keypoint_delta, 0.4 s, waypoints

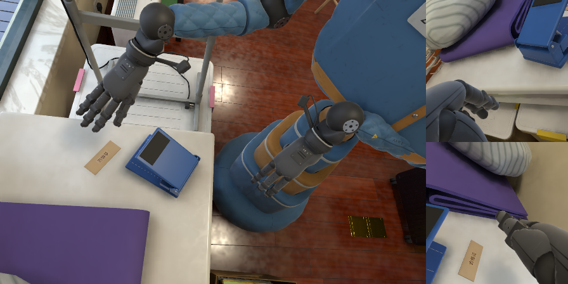R -118 572 325, -6 100 -1, -71 -5 -71, 28, tips 59 103 74, 33 143 97, 6 153 102, -22 145 97. L 266 610 194, 0 100 0, 73 0 68, 96, tips 17 13 122, 29 -106 123, 6 -107 125, -18 -107 121. Camera 710, 16 91 39, 99 -17 0

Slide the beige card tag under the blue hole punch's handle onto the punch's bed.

R499548500497499497503500504t500500500i500500501m500500500r500500500 L501547500499500501499500500
